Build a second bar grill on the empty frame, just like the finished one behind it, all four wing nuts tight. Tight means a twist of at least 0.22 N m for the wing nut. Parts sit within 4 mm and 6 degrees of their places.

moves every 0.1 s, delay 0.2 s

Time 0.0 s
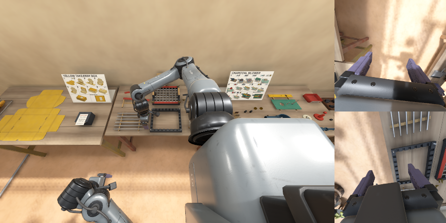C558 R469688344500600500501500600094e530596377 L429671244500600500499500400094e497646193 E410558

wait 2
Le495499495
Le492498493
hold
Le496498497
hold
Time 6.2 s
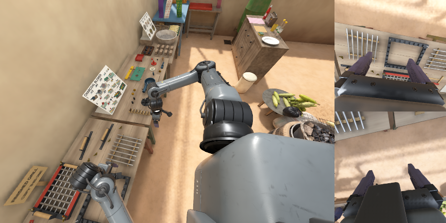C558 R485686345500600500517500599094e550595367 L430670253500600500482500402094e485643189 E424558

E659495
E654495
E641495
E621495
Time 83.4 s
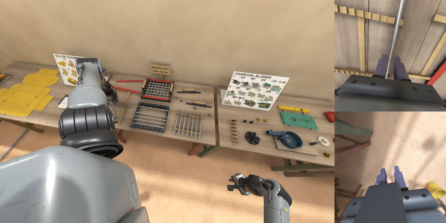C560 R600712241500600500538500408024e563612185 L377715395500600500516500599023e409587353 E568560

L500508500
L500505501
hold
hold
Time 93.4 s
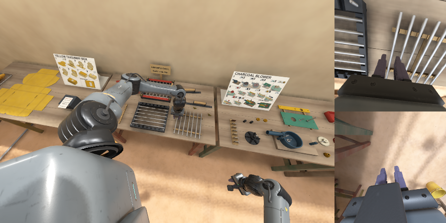C560 R600712241501600500538500408024e562612185 L515708353500600500598500478024e448609353 E568560

L501508500
L500503501
hold
L500500500
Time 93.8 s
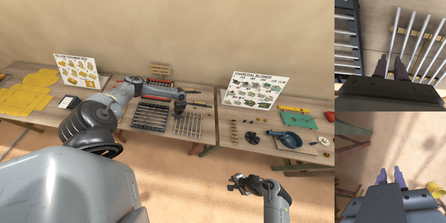C560 R600712241500600500538500408024e562612185 L517713353499600500598501478024e450612351 E568560

hold
L500502499
L499506499
L499510499500500499500
L500511499
L500511500
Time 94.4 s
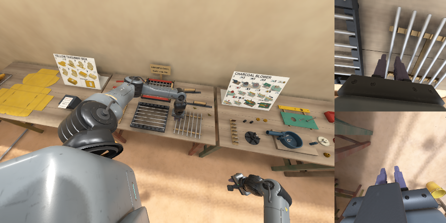C560 R600712241500600500538500408024e562612185 L517714353500600500598500478024e450613351 E568560

L500509500
L499506499
L499503500
L500501500
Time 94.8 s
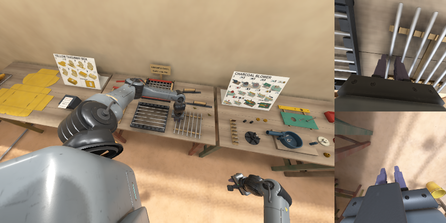C560 R600712241501600500538500408024e562612185 L517719353501600500598499478024e451615350 E568560

hold
L500500500500500500476
hold
hold
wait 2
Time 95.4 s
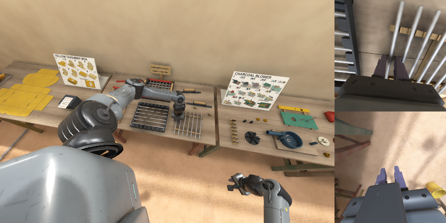C560 R600712241500600500538500408024e562612185 L516720352500600500598500478024e451615349 E568560

hold
hold
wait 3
L500495500
L500490500
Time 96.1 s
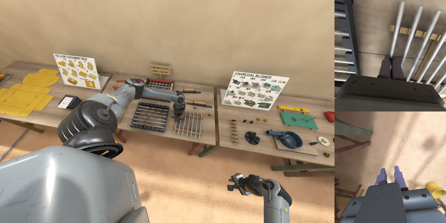C560 R600712241500600500538500408024e562612185 L516720352500600500598500478009e451615349 E568560

L500482501
L500476501
L498474501
L493475502
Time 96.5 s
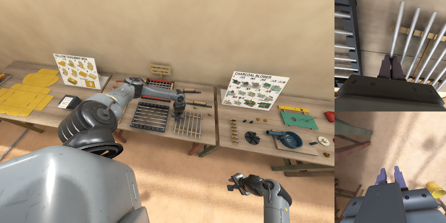C560 R600712241500600500538500408024e562612185 L516717352500600500598500478009e450613351 E568560

L481482504500499500500
L469490506
L461497507
L456500508499499500500
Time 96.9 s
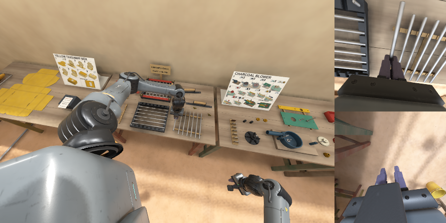C560 R600712241500600500538500408024e562612185 L514706353501600500598499478009e444607354 E568560

L454500508
L454500509500499500500
L454500509
L454499508500499500500
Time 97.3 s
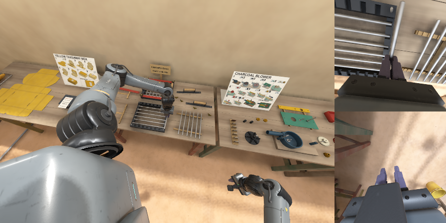C560 R600712241500600500538500408024e562612185 L494705357501600500598499480009e430597357 E568560

L454498508
L454498508500499500500
L453499508
L453499508
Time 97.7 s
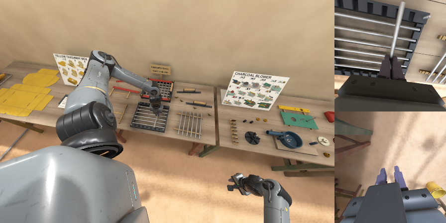C560 R600712241500600500538500408024e563612185 L473704360501600500598499481009e420582358 E568560

L454499507500499500500
L454499506
L457499506500499500500
L463500507
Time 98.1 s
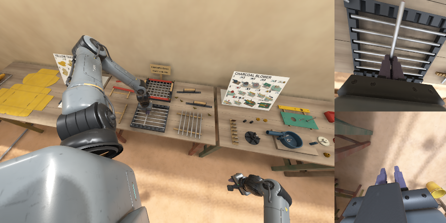C560 R600712241500600500538500408024e563612185 L453704363500600500598500482009e416568358 E568560

L473505506
L482511503
L491515501
L496516500
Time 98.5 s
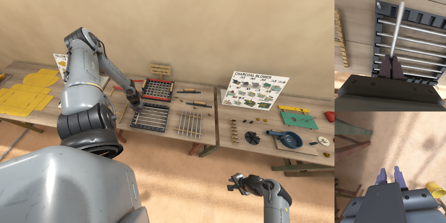C560 R600712241500600500538500408024e563612185 L438704366500600500599500483009e416563358 E568560

L500514500
L501510500
L501505501
L500501501
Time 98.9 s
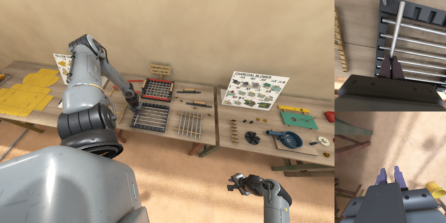C560 R600712241500600500538500408024e562612185 L434712366500600500599500483009e416569358 E568560

hold
hold
L500501500
L500503501500499501500
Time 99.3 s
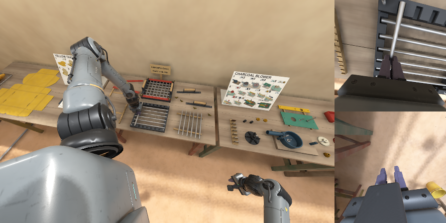C560 R600712241500600500538500408024e562612185 L434713366500600500599500483009e416570358 E568560

L500504501
L501504501
L501503500
L500503500
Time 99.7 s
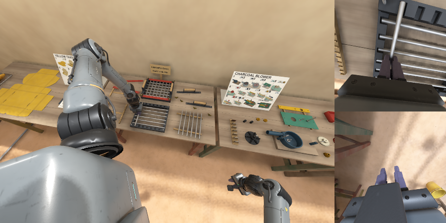C560 R600712241500600500538500408024e562612185 L434715366500600500599500484009e415572358 E568560

hold
L499502500
L499503500
hold
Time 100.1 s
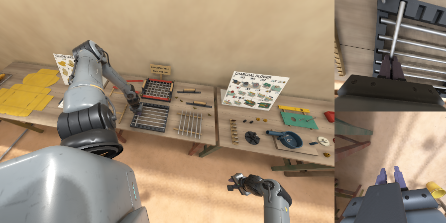C560 R600712241500600500538500408024e562612185 L434716366500600500599500484009e415573358 E568560

L500501500
hold
hold
L500500500
hold
hold
hold
L500500500500500500515
L500500500500500500508
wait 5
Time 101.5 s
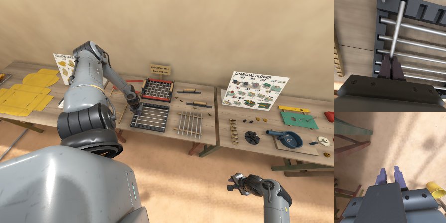C560 R600712241500600500538500408024e562612185 L434717366500600500599500484009e415574358 E568560

hold
L500499500
L500496500
L500490500
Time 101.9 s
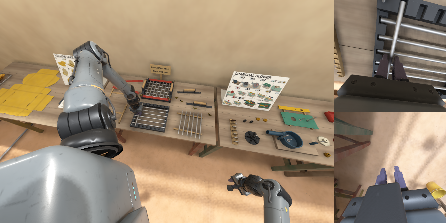C560 R600712241500600500538500408024e562612185 L434717366500600500599500484017e415574358 E568560

L501482500
L506478499
L518483497
L531490495499501500504
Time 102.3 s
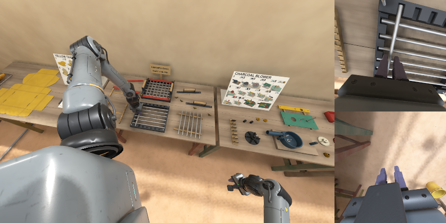C560 R600712241500600500538500408024e562612185 L435711366499600500599501484017e416570358 E568560

L540496492
L545499492500501500500
L546500492
L545499493
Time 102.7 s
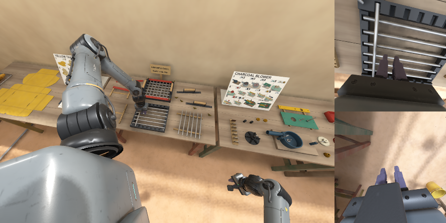C560 R600712241500600500538500408024e562612185 L446707364500600500599500483017e416568358 E568560

L546499493500501500500
L547500492
L547501490500501500500
L546501490
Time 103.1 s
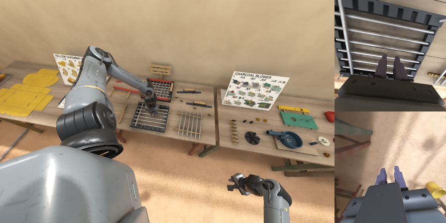C560 R600712241501600500538500408024e563612185 L469706361500600500598500482021e419580358 E568560

L546500491500501500500
L546500492500501500504
L546500492
L546500492
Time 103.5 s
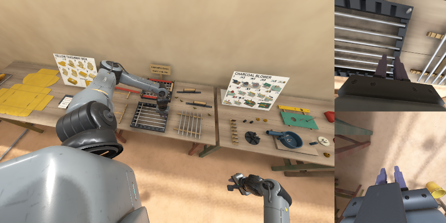C560 R600712241501600500538500408024e563612185 L487707357500600500598500480021e426595357 E568560

L546500492500501500500
L545500491500501500503
L542501492500501500500
L535505493
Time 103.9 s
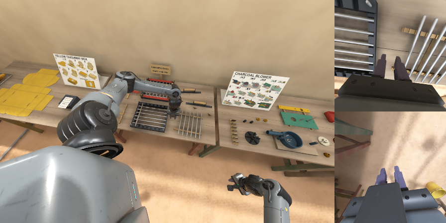C560 R600712241501600500538500408024e562612185 L508707354500600500598500479025e441607354 E568560

L524511495
L514514497
L506512499
L502509500
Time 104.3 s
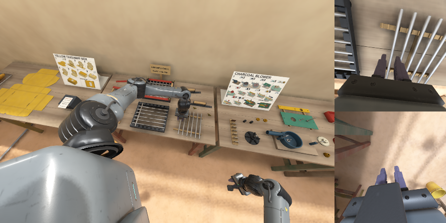C560 R600712241501600500538500408024e562612185 L523709351500600499598500478024e454614350 E568560

hold
hold
hold
L500504501
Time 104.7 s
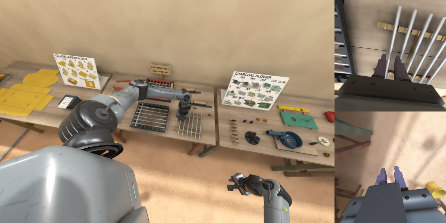C560 R600712241500600500538500408024e562612185 L525713350500600499598500478024e457616348 E568560

L500508502
L499510501
L500511501501500499500
L500510500
